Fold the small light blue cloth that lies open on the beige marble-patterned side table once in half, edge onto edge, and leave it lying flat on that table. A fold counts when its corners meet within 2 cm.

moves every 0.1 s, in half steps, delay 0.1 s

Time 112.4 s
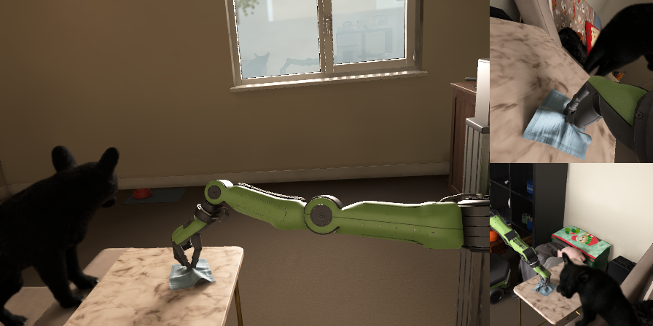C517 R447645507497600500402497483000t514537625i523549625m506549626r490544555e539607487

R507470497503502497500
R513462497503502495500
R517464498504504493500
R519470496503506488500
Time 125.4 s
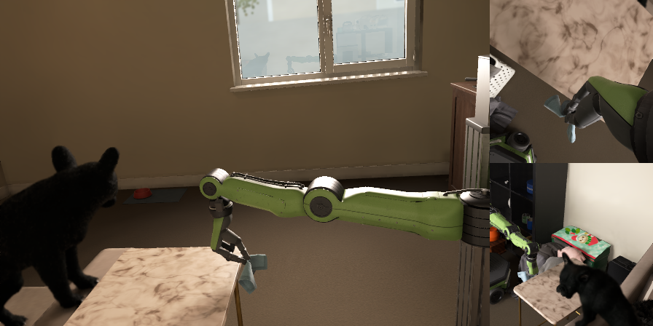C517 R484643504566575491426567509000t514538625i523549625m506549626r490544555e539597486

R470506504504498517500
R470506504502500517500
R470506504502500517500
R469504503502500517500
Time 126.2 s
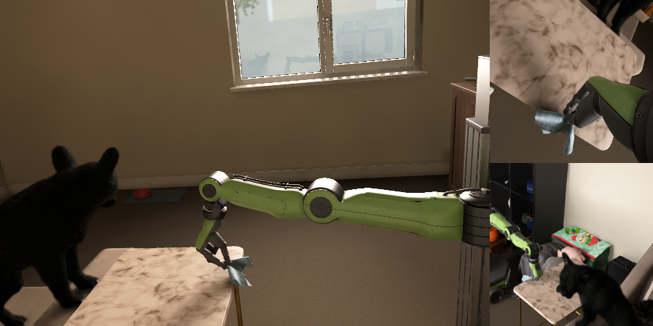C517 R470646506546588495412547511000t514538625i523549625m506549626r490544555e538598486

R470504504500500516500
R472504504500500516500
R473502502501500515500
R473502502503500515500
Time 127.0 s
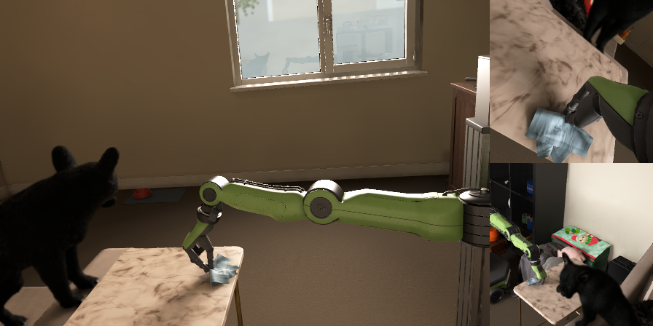C517 R458647507526596496404526511000t514538625i523549625m506549626r490544555e538599486

hold
hold
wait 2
Rt502514495i499494498m500494496r500499501
Rt501506497i501504501m500502498r500498504
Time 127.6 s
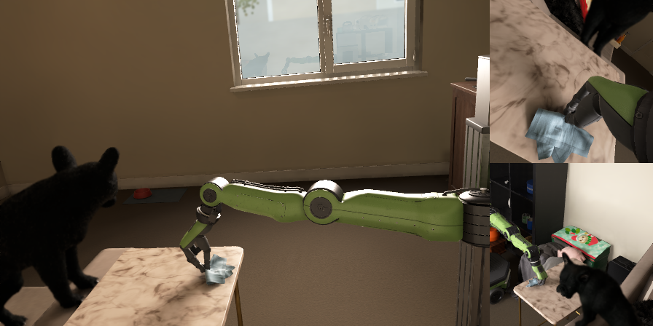C517 R456648507522597497403522511000t514538625i523549625m506549626r490543556e538599486

Rt501496499i500511500m500511499r500497509
Rt500492500i500514500m500513500r500499507
Ri499509499m500511501r500499506
Ri500506500
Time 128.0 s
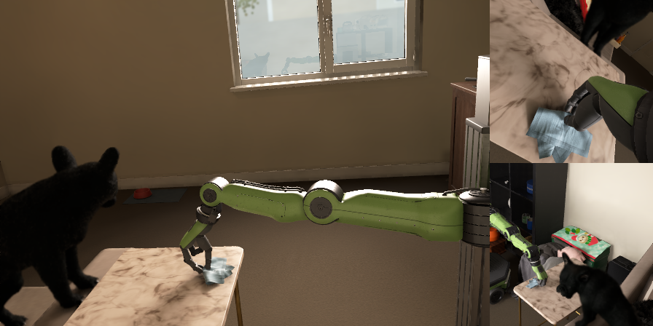C517 R456648507522597497403523511012t515533624i524559625m506560625r490541564e538599486

Rm500501500
hold
R498498500502500500500
R496494499503500503500
R494490501503500503500
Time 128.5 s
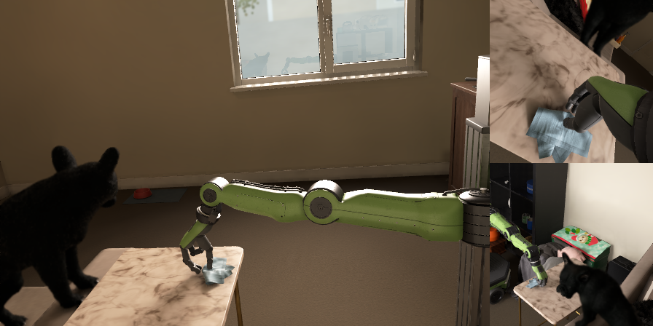C517 R456647507522597497403522511018t515530624i523563625m506563625r490540566e538599486

R492488500503500505500
R492486500503500505500
R494482501
R498484502502500502500e500498500
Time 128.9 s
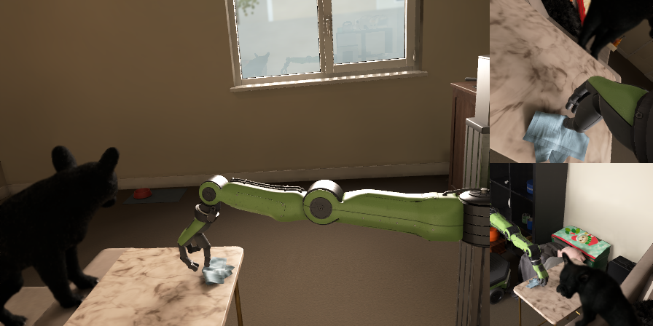C517 R454645507519598499403519512018t515530624i523563625m506563625r490540566e538599485

R500490500e500510500
hold
hold
hold
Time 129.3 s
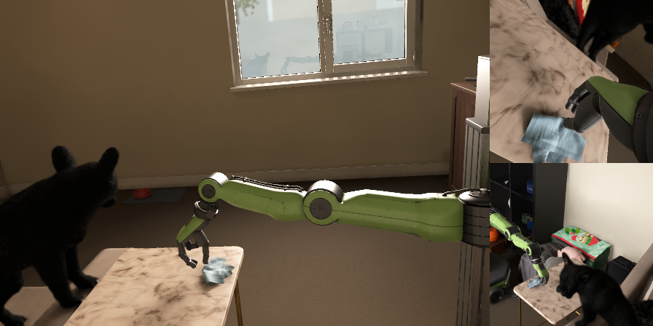C517 R454643507518598500402518512018t515530624i523563625m506563625r490540566e538599485

hold
hold
R500490500e500488500
R500474500e500472500
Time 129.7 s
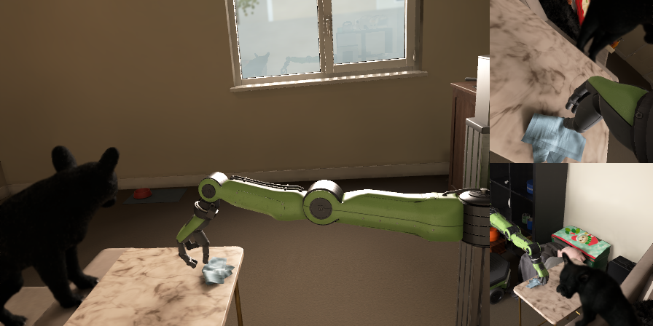C517 R454643507518598500402518512018t515530624i523563625m506563625r490540566e538599485

R502458500e500460500
R502450500e500458500
R500454500e500458500
R500464500e500458500
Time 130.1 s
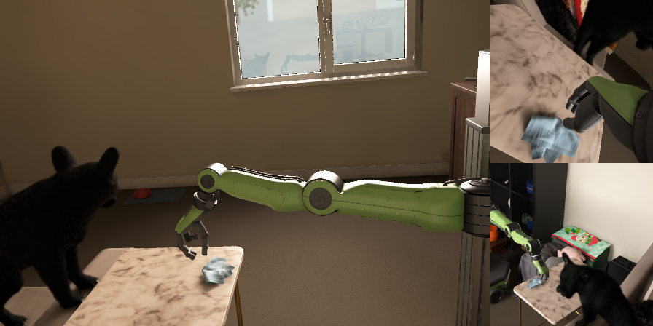C517 R454635507518598500402518512018t515530624i523563625m506563625r490540566e538591485

R500482500e500474500
hold
hold
hold
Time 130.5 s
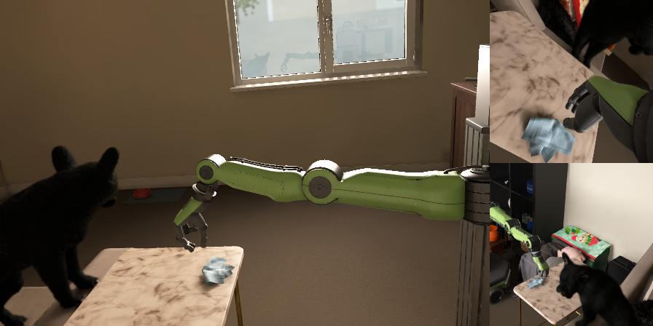C517 R454631507519598500402518512018t515530624i523563625m506563625r490540566e538586485

hold
hold
Rt500497501i500505501m500498499
Rt500486503i499517503m499488489
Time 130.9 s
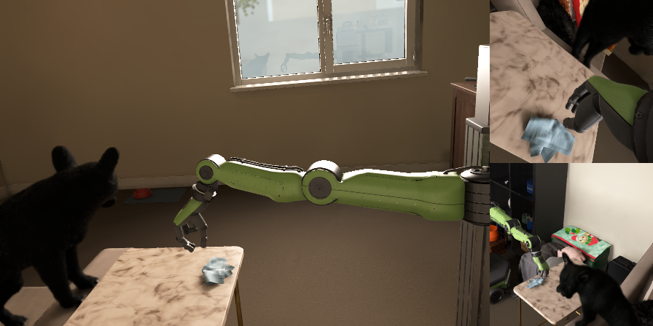C517 R454631507518598500402518512018t515530624i523563626m506563625r490540566e538586485

Rt500471501i496530501m499481471
Rt500466498i493534497m500485459
Rt500472496i493524495m501494467
Rm501499484
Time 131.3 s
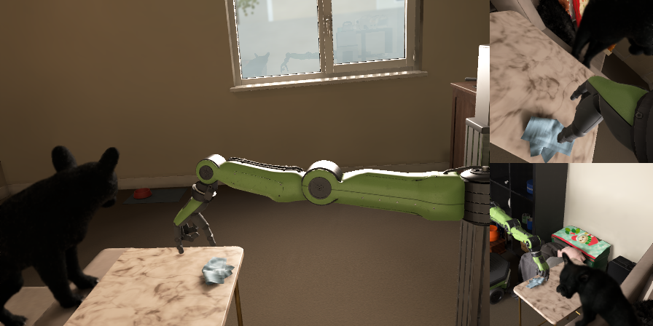C517 R454631507518598500402518512058t515498625i518599626m506543587r490540566e538586485

Ri498504499m500499494
Rm500501495
hold
Rm500501498
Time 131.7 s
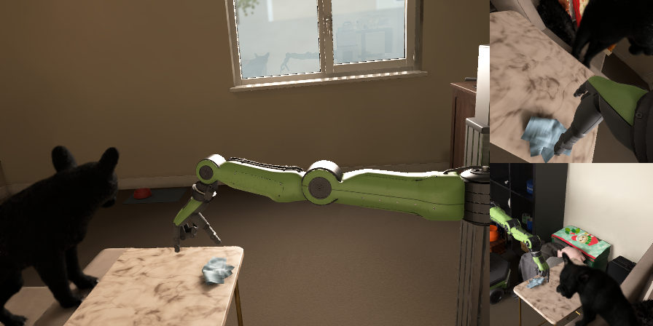C517 R454631507518598500402518512072t515488623i515606623m506543575r490540566e538586485

hold
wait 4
R505492505498488502500t500505502i500490502
R512486511495474503500t500512502i500483502
R517488514493468505500i500485501
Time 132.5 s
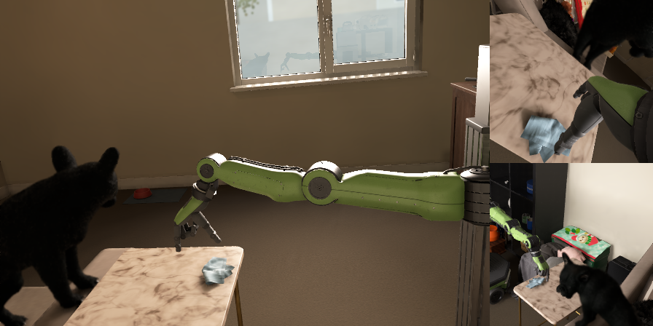C517 R455630508518598500402518506066t515490624i515599625m506544574r490540566e538586486

R518492512495468505500t500511500i500489500
R518496512497468505500i500489500
R518500512496468507500i500489500
R517506508496468507500t500504499i500489500
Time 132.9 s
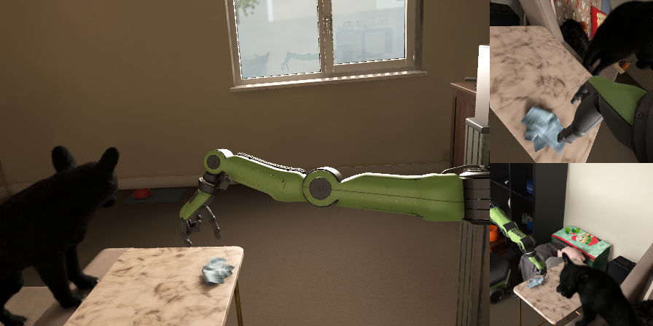C517 R458628511514599501403513482044t515504625i515582626m506544574r490540566e539590489

R518510504496468507500t500510500i500488500
R516510500499468506500t500511500i500488500
R517512498499468506500t500510500i500494500
R514514493499468506500t500510500i500495500
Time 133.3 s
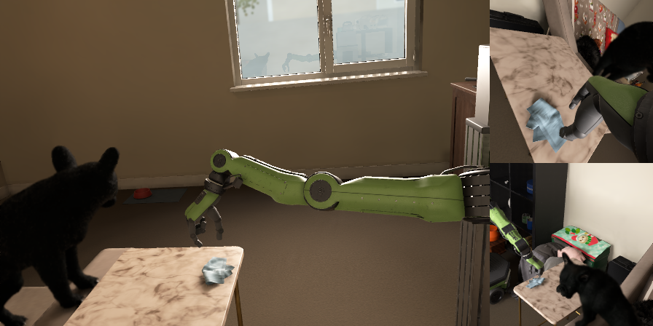C517 R461630512508600501409508459027t515513625i515567626m506544574r490540566e540594491

R512516491499468506500t500511500
R511516486501468506500t500511500
R514516485501468506500t500504499i500495498
R514514485501468506500t501512497i502487496m500500498r500500498
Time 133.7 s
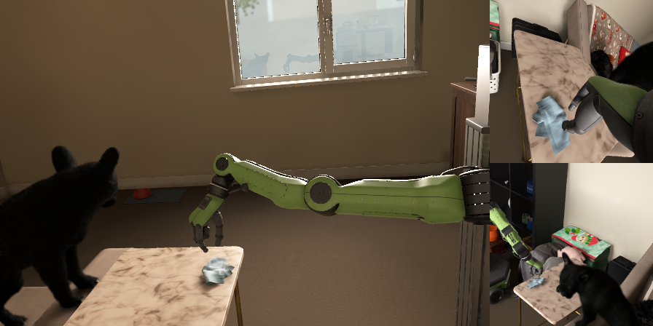C517 R463634510503600502421504439013t515526625i515564626m506544574r490540566e540597491

R514514485501468506500t500503500i500501500m500500501r499500500
R514514485501468504500m500500501
R513514487503468505500r500500501
R517512489503468507500
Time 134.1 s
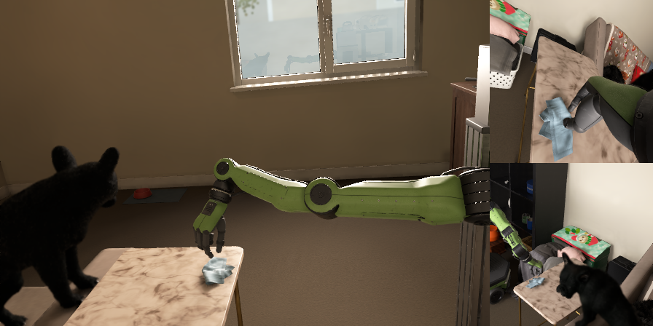C517 R466637507498600503438502422008t515530624i516562625m506544574r489540566e540598491

R518512492501468506500
R519510496500468508500
R521510499500468508500
R522510501500468508500
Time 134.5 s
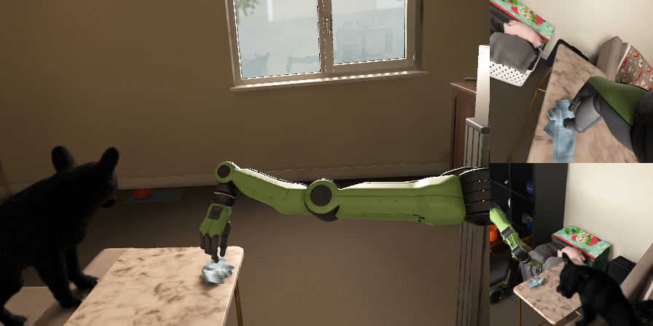C517 R469639505491600503458499409009t515529625i516563625m506544574r490540566e540600491

R524510503500468508500
R523508505500470510500
R523508507498472510500
R516506504499482506500
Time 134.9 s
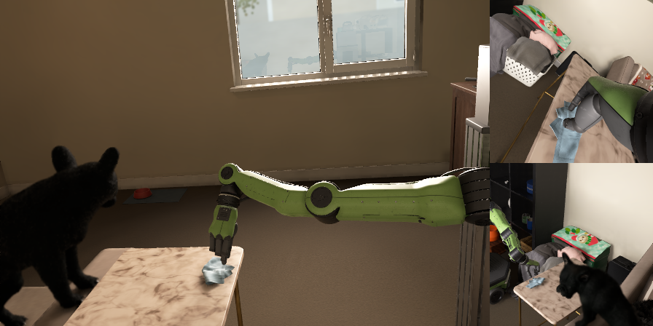C517 R473641506484599500480497402009t515529625i516563625m506544574r490540566e541602492

hold
hold
hold
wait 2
R500508500e500510500
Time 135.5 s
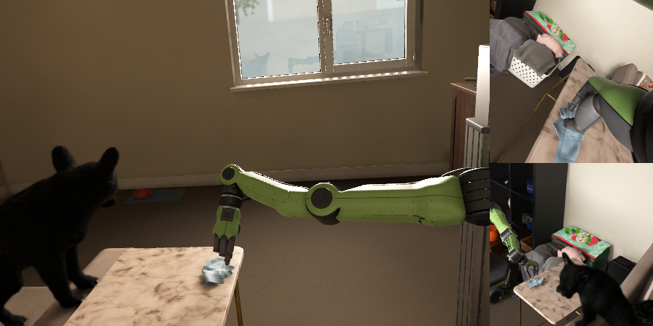C517 R475642506482598499485496401009t515529625i516563625m506544574r490540566e541603492

R500524500e500526500
R500538500e500540500
R500538500e500540500
R502528500e500530500
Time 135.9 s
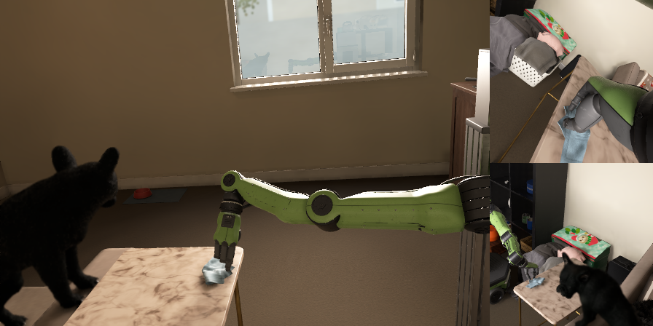C517 R475648506483598499485496401009t515529625i516563625m506544574r490540566e541607492

hold
hold
hold
Rt501499500
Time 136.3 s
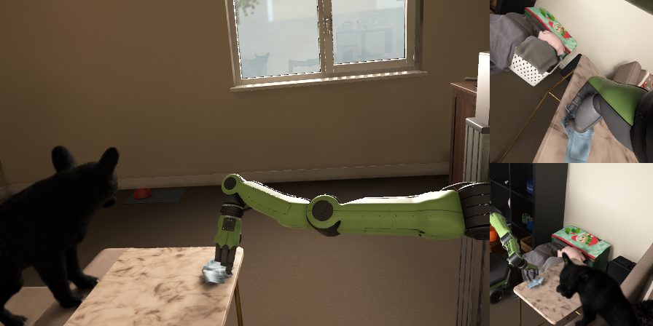C517 R475649506482598500485497401008t514530624i516563625m506544574r490540566e541611492

hold
Rt502493500i500506500
R500506500500496502500t502482500i499515500
R500506500499494504500t502471499i499522500
R502506502499494504500t502469499i499518500
R502506502499494504500t502476498i500509500
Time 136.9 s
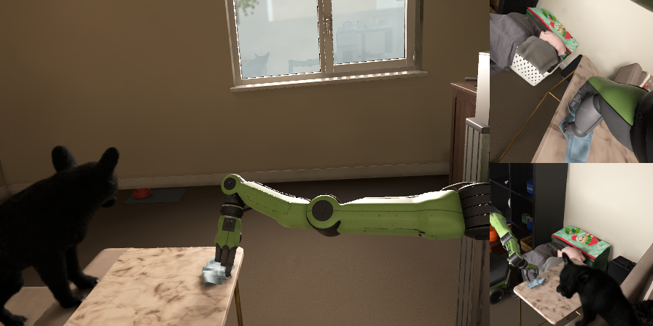C517 R475649506481598499487497401029t515517624i515578626m506544574r490540566e541611492

R502506502501494504500t504486498
R500506502501494504500t504495499
R500504502501494504500t501501501
R500504502499494504500t500505501
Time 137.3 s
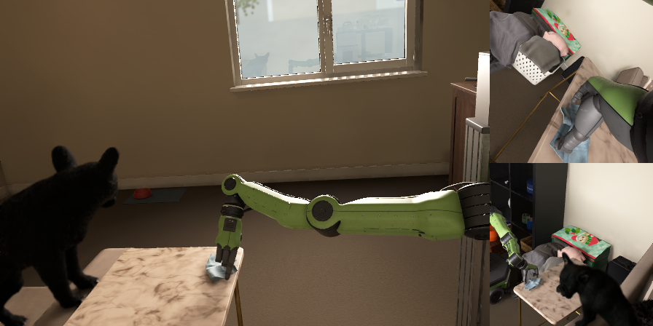C517 R474650507478598500492498400057t517493622i515587625m506544574r490540566e541611492

R500504502499494504500t499507501
R500504502499494506500t499510502i501493500
R500504502499496506500t499524501i501479498m500500497r500500498
R498504502499496506500t501537498i503467494r500500497
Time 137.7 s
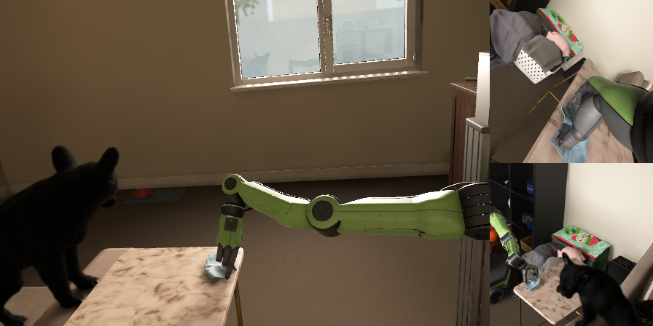C517 R474650507474597500496498400051t516499623i515585626m506544574r490540566e541611492

R498506502501496506500t502532496m500500497r500500497
R498506502499496504500t502517497i501489498m500500497r500500497
Rt500500501i499503503m500500497r500500497
R500502500t499488503i497512505m500500497r500500497
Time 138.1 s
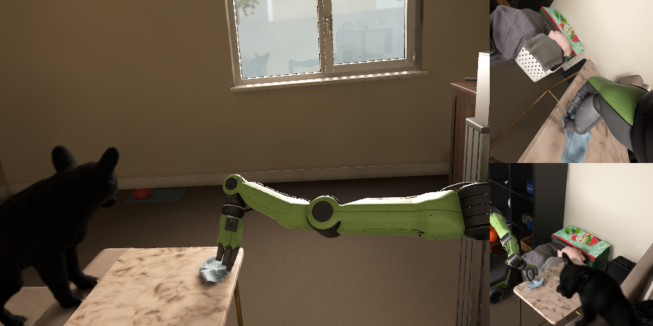C517 R473650508471596499499499400000t516533621i518554620m506544570r490540562e541612492

R500502500500500500500t499490503i498509503m500500497r500501498
Rt500493502i499504502m500499500r500501500
Rm500500503r500500503
Rt501499501m500500504r500500504
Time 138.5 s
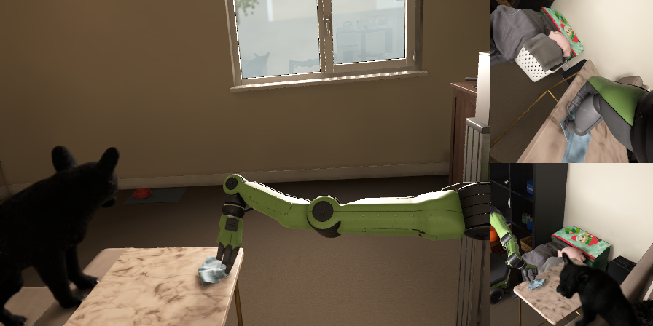C517 R473650508470595499499499400011t514526624i516562625m506544567r490541560e541612492

Ri500499500m500500504
Ri499500500m500500502r500500502
Rt501495501i499506501m500500502
Rt500486501i499518501m500500502r500500502
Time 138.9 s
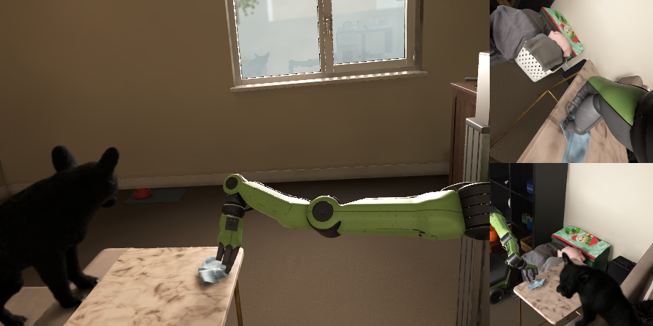C517 R473649508470595499499499400012t514526624i515562625m506543572r490541564e541612492

R498504500t501480500i500524500m500500502
Rt501481499i500522499
R500504500t502486499i501515498
Rt502490499i500505499
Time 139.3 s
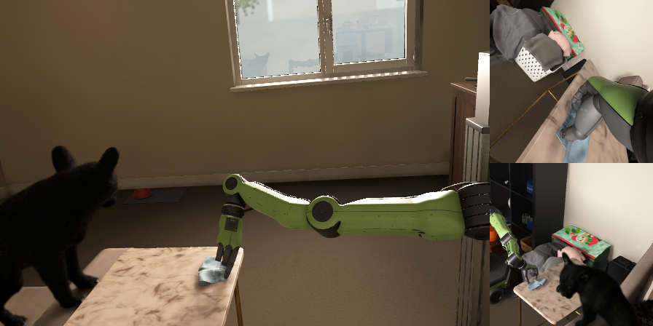C517 R473650508470595499499499400042t514508624i515587625m506543574r490541566e541612492

R502500500i500499500
Rt503497500
R500500500
Rt502501500
Rt501502500
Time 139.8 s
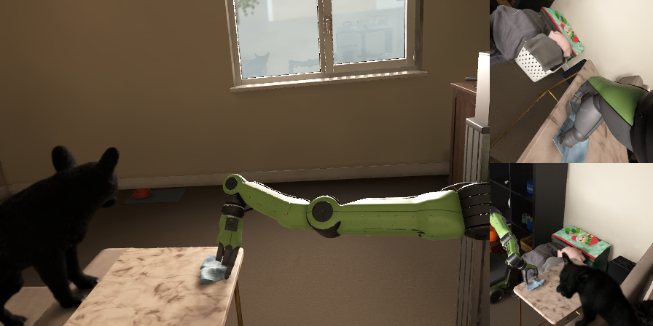C517 R473650508470595499499499400050t516501624i515588625m506543574r490541566e541612492

Rt501503501
hold
Rt500504501
hold
R500494500t500504500e500494500
R500486500t501504500e500484500
R500482500t500502500e500482500
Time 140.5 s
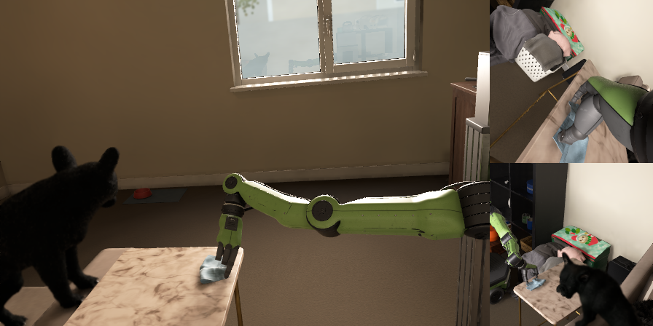C517 R473649508470596499499499400045t516505625i515588625m506543574r490541566e541611492

Rt499500500
R500498500t499499500
hold
hold
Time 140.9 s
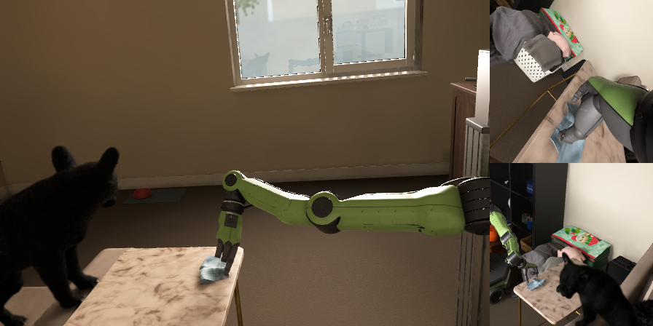C517 R473647508470596499499499400045t515506625i515588625m506543574r490541566e541609492

R501498506500504500500t500503500i500496500
R502498511498510498500t500506500i500491500
R502500509t500502500i500498500
R501500504500504498500t500507500i500492500m500500499
Rt500499500i500503500m500500501
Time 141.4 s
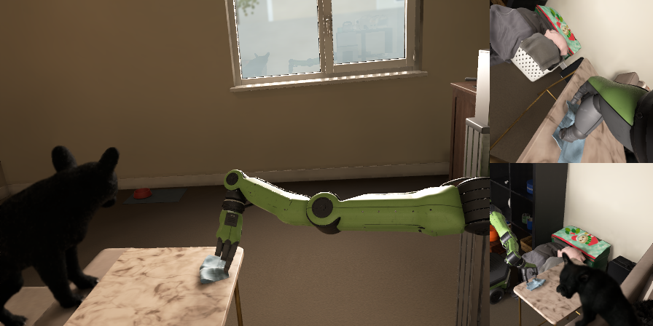C517 R473647509471596500494498400038t515510625i515582625m506543574r490541566e541609492

R500500500500500500500i500503500
Rm500500501
R500504500
R500510502
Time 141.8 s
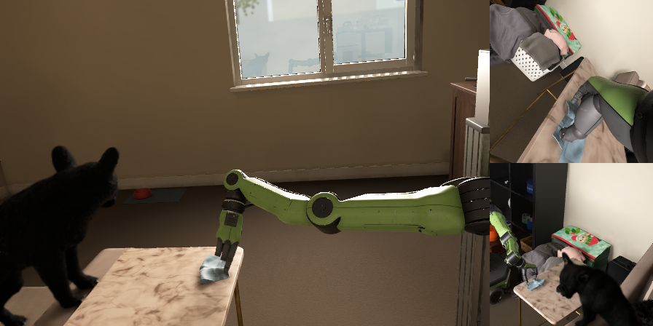C517 R473647509472596500494498400039t515509625i515584625m506543575r490541566e541609493

R500514502500502500500
R499514504
R500508502500502500500
hold
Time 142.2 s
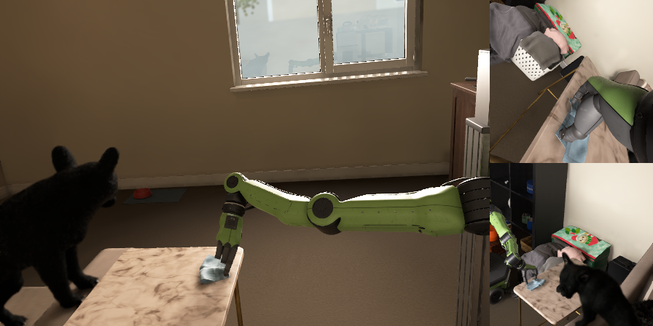C517 R473649510472596500493498400040t515509625i515585625m506543575r490541566e542610493

hold
R500504500503500497500
R500504498503500495500
Rt501499500
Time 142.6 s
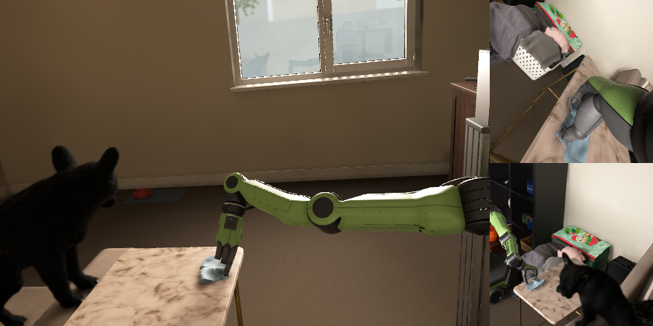C517 R473650510473596502492500400039t514509624i515585625m506543575r490541566e542610493

hold
hold
R496502501500500502500t502491500i501509501
R494504501501500504500t502480499i501520499
R494504501501498506500t502474496i502522497
